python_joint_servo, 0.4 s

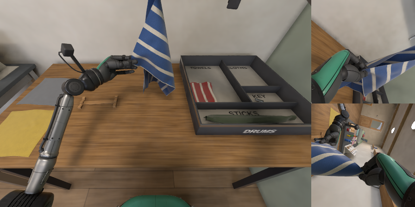R joints 96 37 -60 86 115 -53 -96, 585 -3 496, 77 48 -42, -50 86 6, 0, tips 14 45 123, 23 52 126, 3 48 125, -13 47 122, -28 49 110. L joints 17 20 -6 114 61 -42 64, 553 82 295, 23 -97 1, -97 -23 11, 0, tips 14 -41 125, 23 -51 126, 5 -48 126, -12 -47 121, -28 -49 109. Torso joints 282. Base. Head 0 43. Camera 120 0 535, 67 0 -74, 0 -100 0
right.servo_j([1.670, 0.645, -1.046, 1.498, 2.011, -0.918, -1.672])
right.gripper.move(0.000)
right.move_thumb(0.014, 0.045, 0.123)
right.move_index(0.023, 0.052, 0.126)
right.move_middle(0.003, 0.048, 0.125)
right.move_ring(-0.013, 0.047, 0.122)
right.move_little(-0.028, 0.049, 0.110)
left.servo_j([0.299, 0.342, -0.113, 1.990, 1.072, -0.737, 1.124])
left.gripper.move(0.000)
left.move_thumb(0.014, -0.041, 0.125)
left.move_index(0.023, -0.051, 0.126)
left.move_middle(0.005, -0.048, 0.126)
left.move_ring(-0.012, -0.047, 0.121)
left.move_little(-0.028, -0.049, 0.109)
torso.move(0.282)
base.move(0.000, 0.000, 0.000)
head.move(-0.001, 0.749)

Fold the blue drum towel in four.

right.servo_j([1.760, 0.695, -1.140, 1.569, 1.866, -0.883, -1.311])
right.move_thumb(0.018, 0.064, 0.115)
right.move_index(0.019, 0.037, 0.120)
right.move_middle(0.005, 0.041, 0.122)
right.move_ring(-0.013, 0.048, 0.122)
right.move_little(-0.028, 0.050, 0.110)
left.servo_j([0.287, 0.352, -0.106, 1.989, 1.087, -0.656, 1.021])
left.gripper.move(0.001)
left.move_thumb(0.018, -0.065, 0.115)
left.move_index(0.019, -0.035, 0.120)
left.move_middle(0.005, -0.042, 0.122)
